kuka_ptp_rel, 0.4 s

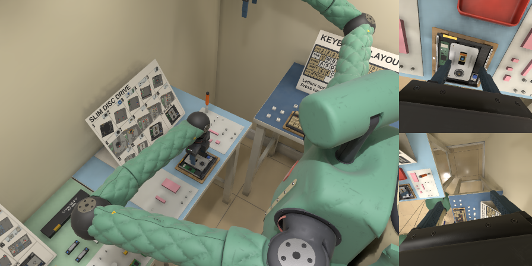R joints -27 87 54 105 94 -116 14, 543 -717 1226, 0 0 -100, 0 -100 0, 110. L joints 80 12 -100 114 -105 84 -83, 521 -177 843, 0 1 -100, -11 -99 -1, 64. Torso joints 672. Camera 173 535 1978, 27 -57 -78, -90 -44 0

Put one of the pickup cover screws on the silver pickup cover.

R: PTP_REL {A1 0.01, A2 0.03, A3 0.01, A4 0.05, A5 0.03, A6 -0.01, A7 0.07}
L: PTP_REL {A1 -0.17, A2 -5.79, A3 0.94, A4 -6.08, A5 0.85, A6 0.11, A7 -0.43}
L: GRIP(58.3)
